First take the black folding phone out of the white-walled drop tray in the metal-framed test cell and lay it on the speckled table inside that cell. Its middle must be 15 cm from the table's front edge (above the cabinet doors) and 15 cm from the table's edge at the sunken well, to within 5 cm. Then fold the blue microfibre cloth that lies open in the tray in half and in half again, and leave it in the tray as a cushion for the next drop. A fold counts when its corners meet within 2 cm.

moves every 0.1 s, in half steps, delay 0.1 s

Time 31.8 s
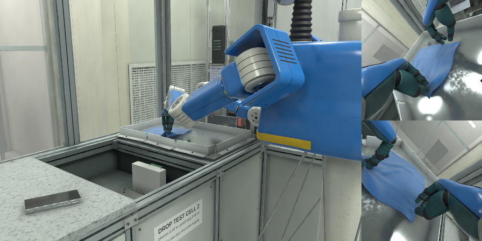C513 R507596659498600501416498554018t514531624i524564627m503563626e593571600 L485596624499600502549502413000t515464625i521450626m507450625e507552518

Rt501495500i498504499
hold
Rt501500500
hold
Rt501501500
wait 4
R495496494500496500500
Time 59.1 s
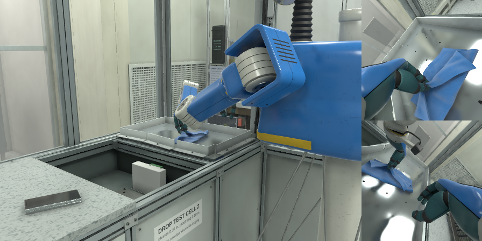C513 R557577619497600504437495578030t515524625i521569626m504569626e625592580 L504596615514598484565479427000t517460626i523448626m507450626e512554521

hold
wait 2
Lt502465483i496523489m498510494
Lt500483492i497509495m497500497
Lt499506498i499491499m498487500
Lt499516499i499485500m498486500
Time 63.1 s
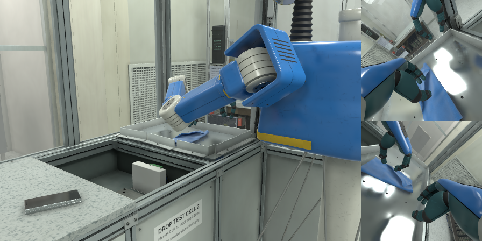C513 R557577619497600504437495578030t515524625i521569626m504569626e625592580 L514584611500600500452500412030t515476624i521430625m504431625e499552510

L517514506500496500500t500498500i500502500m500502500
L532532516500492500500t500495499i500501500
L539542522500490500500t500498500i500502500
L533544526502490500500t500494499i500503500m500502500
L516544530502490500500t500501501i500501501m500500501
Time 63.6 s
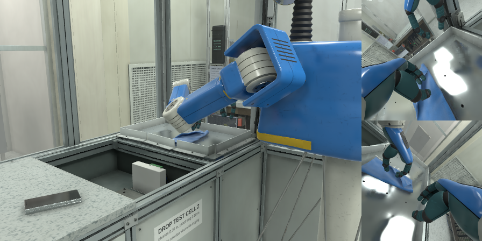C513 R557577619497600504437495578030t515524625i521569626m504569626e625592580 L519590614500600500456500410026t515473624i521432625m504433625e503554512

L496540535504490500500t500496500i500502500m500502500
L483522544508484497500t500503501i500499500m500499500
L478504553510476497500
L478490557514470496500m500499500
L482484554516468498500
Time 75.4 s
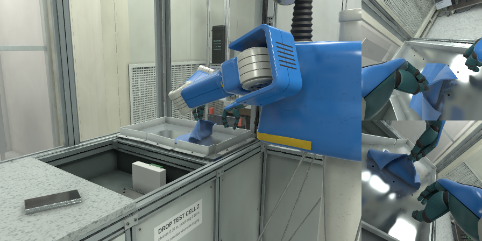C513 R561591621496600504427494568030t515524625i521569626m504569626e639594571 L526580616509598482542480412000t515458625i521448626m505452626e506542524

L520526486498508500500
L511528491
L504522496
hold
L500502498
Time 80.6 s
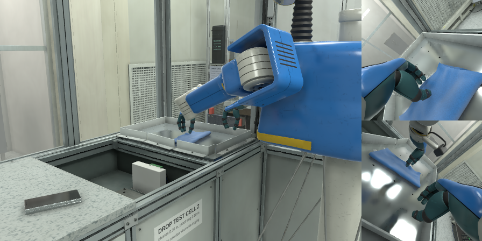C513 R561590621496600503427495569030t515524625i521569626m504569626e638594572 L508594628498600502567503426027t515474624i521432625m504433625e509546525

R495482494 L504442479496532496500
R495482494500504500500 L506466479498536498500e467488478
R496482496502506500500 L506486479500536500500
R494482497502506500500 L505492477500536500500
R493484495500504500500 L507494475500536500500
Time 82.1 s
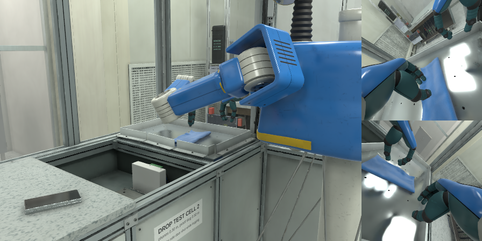C513 R558581619496600504436495576030t515524625i521569626m504569626e628593577 L513583611500600500485500401027t515474624i521432625m504433625e493545507

R498490496500504500500 L503496490500510500500
R498490498
L502498496
hold
hold
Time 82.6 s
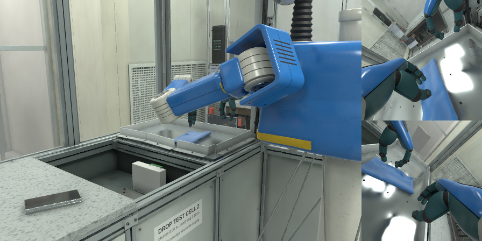C513 R557579619496600504437495578030t515524625i521569626m504569626e626592578 L513583610500600501477500403027t515474624i521432625m504433625e492545506

L498500504498492498500t500502500i500498500m500497500
L495502511496480498500t500505500i500495500m500495500
L494504519496470498500i500496500
L495506523496464498500
L495506523496462500500
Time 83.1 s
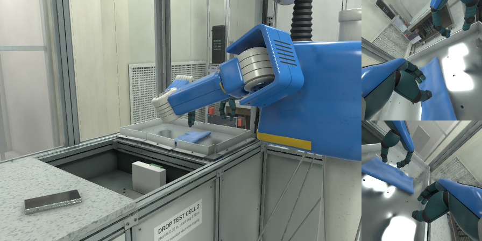C513 R557579619496600504437495578030t515524625i521569626m504569626e626592578 L512584613501600498493498400035t515478624i521428625m504428625e494545510

L495506523494462501500e518490530
L495508523494462499500e520488532
L493508523496462498500
L493506523496462498500
L493506523494462499500
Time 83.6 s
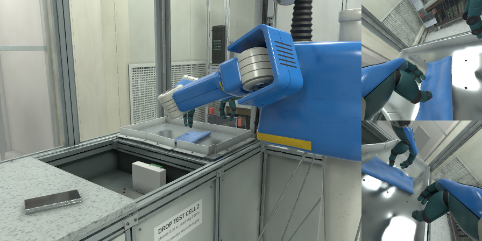C513 R557579619496600504437495578030t515524625i521569626m504569626e626592578 L511587619504600493527492404036t515479624i521428625m504428625e500543518

L493506523494460501500
L495506523496462500500
L494506519496466500500
L494504517496470500500
L495504513498476500500
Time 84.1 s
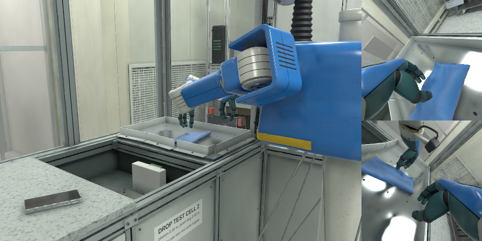C513 R557579620496600504437495578030t515524625i521569626m504569626e626592578 L509590625508599490557487419036t515479624i521428625m504428625e509540527

L497502508498482500500
hold
L500496498
L502496498502500500500
hold
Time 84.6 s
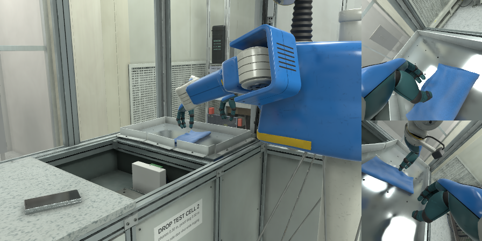C513 R557579619496600504437495578030t515524625i521569626m504569626e626592578 L509591627509599489565486426036t515479624i521428625m504428625e512539530

hold
L500502496505498506500
L500508496509496509500
L502512496514494513500
L504514496516494514500
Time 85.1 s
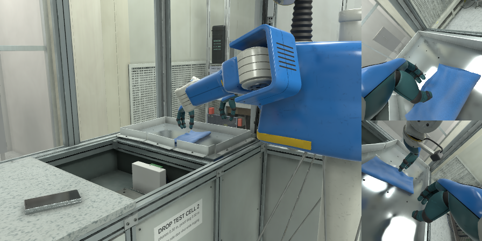C513 R557579619496600504437495578030t515524625i521569626m504569626e626592578 L508592628506600493567490426036t515479624i521428625m504428625e511540529

L502516496514494513500
L502516496509494509500
L502516496507496505500
L504518496504496504500
L502516496502496504500
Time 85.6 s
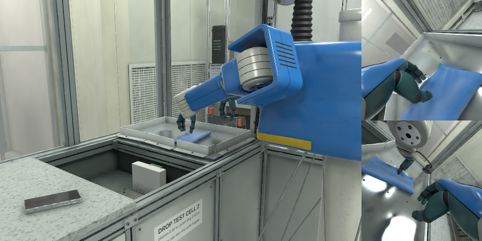C513 R557579619496600504437495578030t515524625i521569626m504569626e626592578 L508596628497600503571504429036t515479624i521428625m504428625e510546525

L502512498502498504500
L500506498502498502500
hold
hold
hold
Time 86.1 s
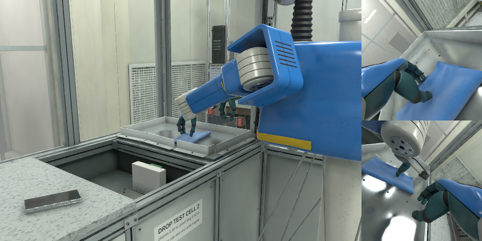C513 R557579619496600504437495578030t515524625i521569626m504569626e626592578 L508600628495600505572507431036t515479624i521428625m504428625e512547525

hold
Lt500494500i500505500m500505500
hold
Lt500494500i500505500m500505500
Lt500495500i500505500m500505500
Lt500495500i500505500m500505500
Lt500496500i500505500m500505500
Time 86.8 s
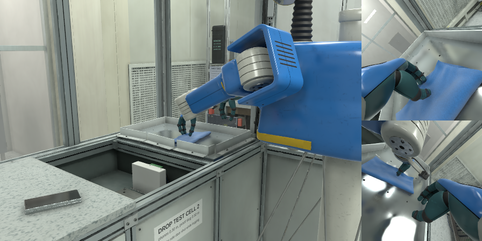C513 R557579619496600504437495578030t515524625i521569626m504569626e626592578 L508600628495600505572507431021t515471625i521435625m504435625e512547525

Lt500496500i500505500m500505500
Lt500495500i500505500m500505500
Lt500495500i500506500m500505500
Lt500495500i500506500m500505500
Lt499495500i500506500m500505500
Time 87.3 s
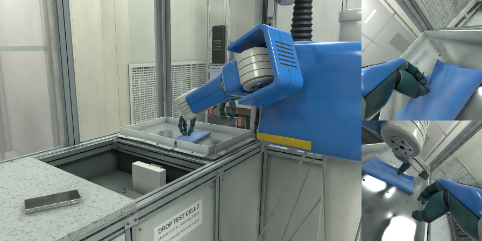C513 R557579619496600504437495578030t515524625i521569626m504569626e626592578 L508600628495600505572507431007t516465625i521443626m504443625e512547525

Lt499495500i500506500m500505500
Lt500494500i500507499m500505500
Lt500493499i500507498m500506499
Lt500492499m500506499
Lt501490497i499506498m500503498
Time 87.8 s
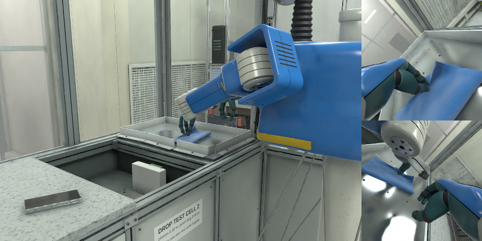C513 R557579619496600504437495578030t515524625i521569626m504569626e626592578 L508600628495600505572507431000t515461626i521453625m504449626e512547525

Lt502477491i498512495m501508496
Lt504465484i497520490m501512494
Lt505463481i497522488m501513493
hold
Lt508469483
hold
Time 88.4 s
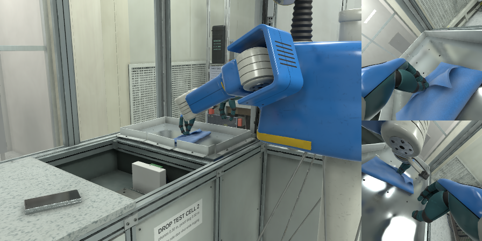C513 R557579619496600504437495578030t515524625i521569626m504569626e626592578 L508600628495600505572507431000t512452623i521456623m503452625e512547525

Lt507471484
hold
L502494496
L502480496498500498500
L500464498498500496500e493478507
L500460500498500496500
L500468498498500496500
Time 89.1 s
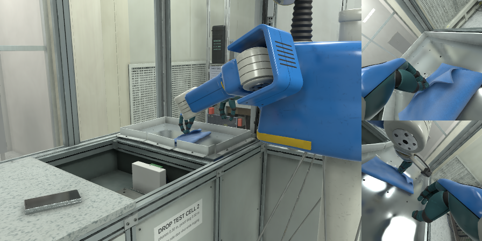C513 R557579619496600504437495578030t515524625i521569626m504569626e626592578 L508595628496600504572505431000t512452623i521456623m502451625e510544526

L502482498
hold
hold
Lt503505501i500494502m502498500
hold
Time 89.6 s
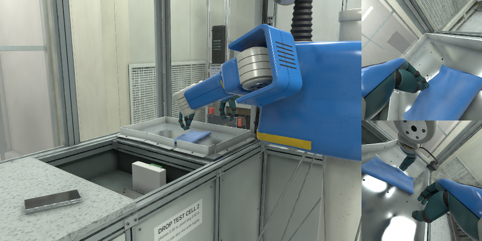C513 R557579619496600504437495578030t515524625i521569626m504569626e626592578 L509593628498600502572503431000t512452623i521456624m502451625e510543526

hold
Lt504486495i499508497m501506497
Lt504487495i500507497m500505497
Lt502496498i501502499m500502498
Lt501504501i501496502m499500500
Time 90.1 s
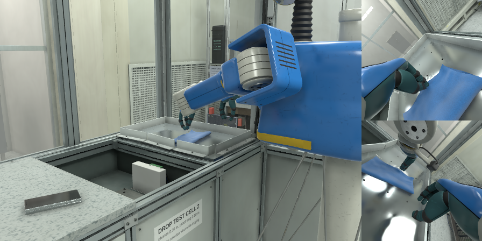C513 R557579619496600504437495578030t515524625i521569626m504569626e626592578 L509593628498600502572503431000t512454623i522454624m503449626e510543526

Lt501503500
hold
Li501497501
Lt501500500
Li501498501
Lm501501499
hold
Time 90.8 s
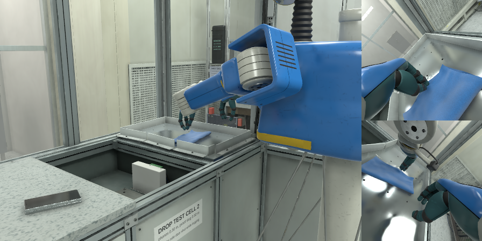C513 R557579619496600504437495578030t515524625i521569626m504569626e626592578 L509593628498600502572503431000t512455623i523450626m503448626e510543526

hold
Lt501499500
Lt500504500i500497500m500497500
Lt500515502i500487502m499490501
Lt500523501i501481501m500479502
Lt501520501i501481500m501486500
Li499488499m501490499
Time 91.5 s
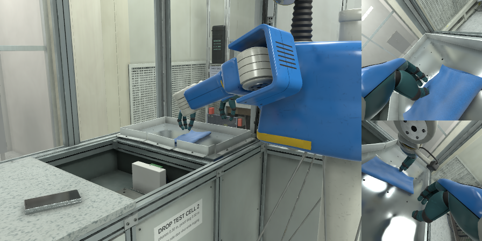C513 R557579619496600504437495578030t515524625i521569626m504569626e626592578 L509593628498600502572503431023t513472624i524435627m503433627e510543526

hold
Lt501501500i498499499
hold
hold
Lt501499500i499500500
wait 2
L494498499500498502500
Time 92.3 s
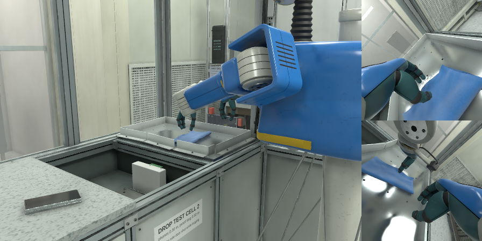C513 R557579619496600504437495578030t515524625i521569626m504569626e626592578 L509593628498600502572503431036t515479624i521427625m504427626e510543526

L484500502502496502500
L482508502502496502500
L482520502502496504500
L490524499
L496524498502498500500
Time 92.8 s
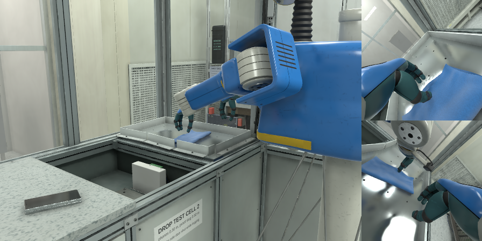C513 R557579619496600504437495578030t515524625i521569626m504569626e626592578 L505597629495600503574506433036t515479624i521427625m504427626e511544527

L500518498
L500516496
L502508496
hold
hold
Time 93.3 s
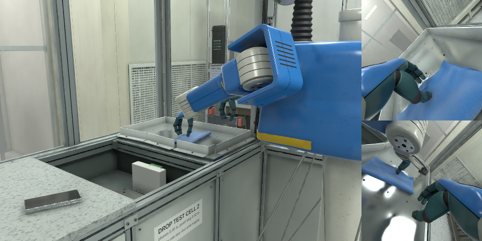C513 R557579619496600504437495578030t515524625i521569626m504569626e626592578 L505601629496600504575506434036t515478624i521427625m504427626e512546527

L502498496t500498501i500504500m500505500
L504498496t500496500i500505500m500506499
L505498493498500500500t500496500i500505500m500506499
L505498493t500495500i500505500m500506500
L505498493i500505500
L505498493500500498500t500496500i500505500m500505500
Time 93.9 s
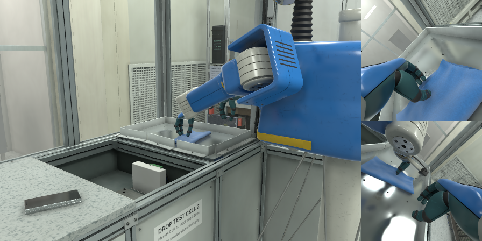C513 R557579619496600504437495578030t515524625i521569626m504569626e626592578 L505601628496600503575505434025t515474624i521433625m504435625e512546526

L505498491t500496500i500505500m500506500
L505498491t500496500i500505500m500505500
L505498493498500500500t500496500i500506500m500505500
L505498493t500496500i500506500m500506500
L505496493500500498500t500496500i500506500m500506500
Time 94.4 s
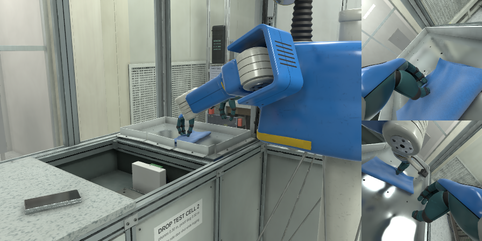C513 R557579619496600504437495578030t515524625i521569626m504569626e626592578 L507601627497600502575504434009t515466624i521442626m504444626e512547526

L503496494500500498500t500496500i500506499m500506499
L503498494t500496500i500507499m500506499
L505498493t500495500i500506499m501506500
Lt500494500i500506499
Lt501492498i499506498m501503498
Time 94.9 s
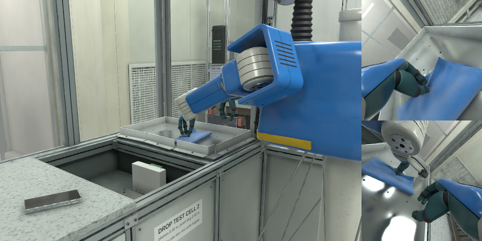C513 R557579619496600504437495578030t515524625i521569626m504569626e626592578 L508601625497600502575503434000t515464625i522449626m504451627e511548525

Lt502478492i498515494m501508495
Lt504467485i497523489m501513493
Lt504463481i496524487m501514492
Lt504464482i495523488
Lm502512493
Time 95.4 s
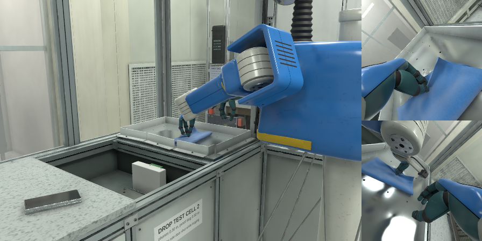C513 R557579619496600504437495578030t515524625i521569626m504569626e626592578 L508601625498600502575503434000t514461625i521451625m503453625e511548525

hold
hold
hold
hold
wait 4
R504508498502496500500 L504486496498502498500
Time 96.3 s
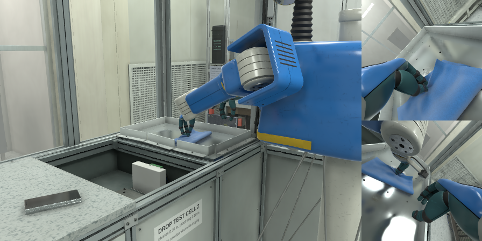C513 R557579619496600504437495578030t515524625i521569626m504569626e626592578 L508601625498600502575503434000t513460624i522452625m504453626e511548525

R508518499502492500500 L505472493496504496500
R512528501500490500500 L509456493495508494500
R514534502500488500500 L515446490495510493500e482474500
R514536502500486500500 L520444486493514491500
R512532501500488500500 L526448483489518489500
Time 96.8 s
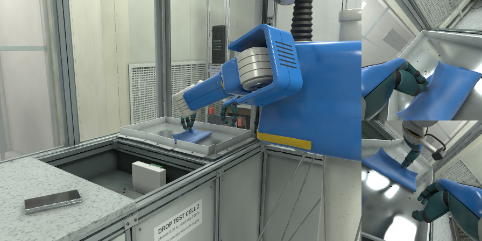C513 R559586620496600504431495572030t515524625i521569626m504569626e633593574 L511592624502600498570497429000t513460624i522452625m504453626e509544525

R508524499502492500500 L532450482487520489500t507466483i496522488
R508518499502494500500 L534450480489522489500
R504508500500496500500 L538460478489526491500
R502500498 L543470475489528493500
L547482474491528495500
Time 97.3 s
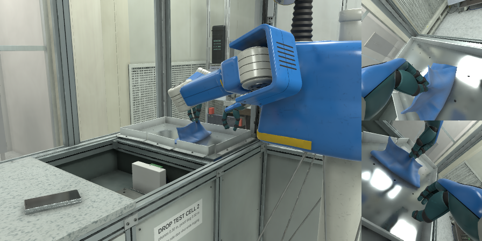C513 R561592621496600504426495568030t515524625i521569626m504569626e640593571 L520581619509599486554484417000t512459624i522453625m504452626e506540525

L543494473493522495500
L536512478496512496500
L522526485
R500498498 L513530490t507467483
L506522495
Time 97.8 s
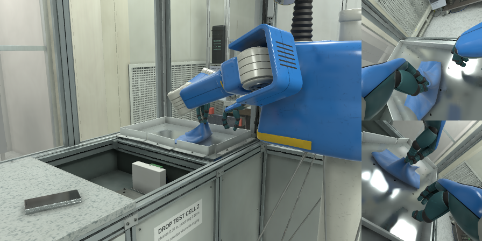C513 R561592621496600504427495568030t515524625i521569626m504569626e639593571 L529583614509598481542479412000t512459624i522453625m504452626e505542523

L502512496
hold
L500498498
hold
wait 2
L496484500504494504500
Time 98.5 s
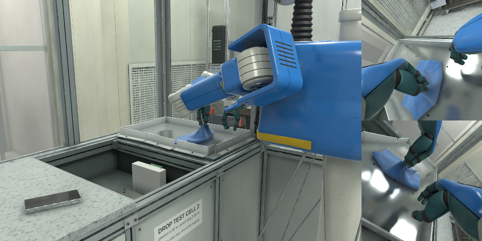C513 R561592621496600504427495568030t515524625i521569626m504569626e640593571 L529586614509598481542479412000t512459624i522453625m504451626e506544523

L490470503509486505500
L486458504511480507500
L484452504513476509500e490478503
L483452506513472509500
L485456506511468509500
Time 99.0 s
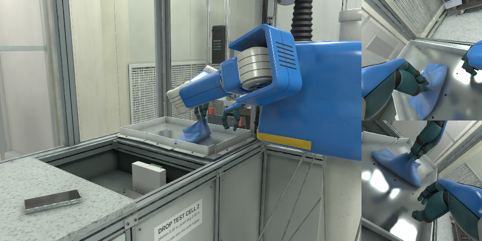C513 R561592621496600504427495568030t515524625i521569626m504569626e639594571 L526577616506599491559490420000t512459624i522453625m504451626e504540523

L489462505511468509500
L490466503509470509500
L490474501507474507500
L494480501505482506500
L498488498502490504500
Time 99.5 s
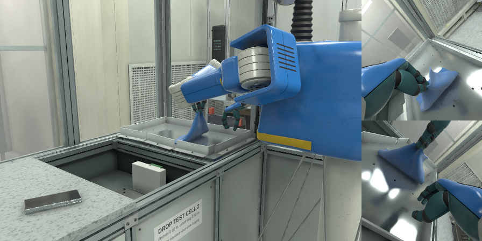C513 R561592621496600504427495568030t515524625i521569626m504569626e639594571 L523570617501600499576499435000t512459624i522453625m504451626e506537526

hold
hold
hold
hold
hold
